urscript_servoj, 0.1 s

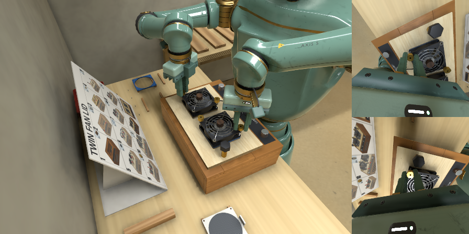R joints 98 34 -70 113 147 -137 -146, 440 -131 167, 0 1 -100, -99 -11 0, 17. L joints 142 24 -122 112 145 -80 127, 434 100 166, 0 0 -100, 56 -83 0, 17. Torso joints 269. Base. Camera 843 323 660, -44 -55 -71, -74 67 -6
servoj([1.7057, 0.6021, -1.2218, 1.9690, 2.5709, -2.3911, -2.5435]) # right
rq_move(217) # right
servoj([2.4786, 0.4174, -2.1376, 1.9488, 2.5313, -1.3881, 2.2156]) # left
rq_move(217) # left
set_torso([0.269])
set_base([0.000, 0.000, 0.0000])

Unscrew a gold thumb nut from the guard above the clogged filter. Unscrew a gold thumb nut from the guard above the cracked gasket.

servoj([1.7110, 0.6007, -1.2299, 1.9651, 2.5740, -2.3973, -2.5416]) # right
rq_move(182) # right
servoj([2.4796, 0.4201, -2.1385, 1.9549, 2.5292, -1.3850, 2.2172]) # left
rq_move(191) # left
